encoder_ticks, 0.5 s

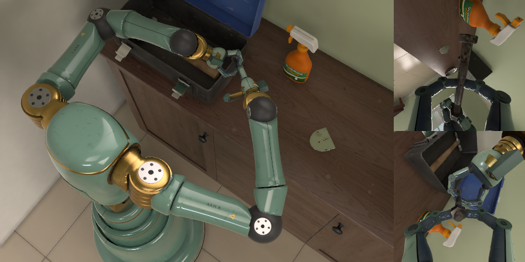R joints 78 79 -54 121 108 -50 -19, 409 -175 276, 52 67 -52, 23 48 85, 13, tips 0 -13 84, 0 11 84. L joints 93 15 -76 100 -114 53 68, 434 -154 247, 38 -72 -58, 78 -9 62, 3, tips 0 9 84, 0 -5 84. Torso joints 333. Camera -65 -473 1337, 25 26 -93, 60 -80 -6
2933,2944,1433,3425,3273,1480,1832,13,0,-13,84,0,11,84,3104,2216,1181,3181,754,2650,2819,3,0,9,84,0,-5,84,333

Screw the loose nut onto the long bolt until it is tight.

2949,2945,1415,3426,3272,1480,2533,0,0,-6,81,0,0,79,3104,2216,1181,3180,755,2650,2819,0,0,-5,73,0,16,63,333
